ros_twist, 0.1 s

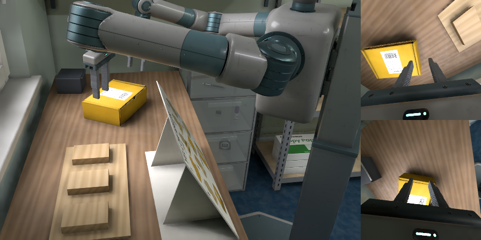R 703 -143 927, 10 8 -99, -99 -8 -11, 50. L 679 133 929, 11 -6 -99, -9 99 -7, 50. Base. Camera -84 1063 1492, 37 -78 -50, -90 -44 3

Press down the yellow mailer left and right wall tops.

finished: true
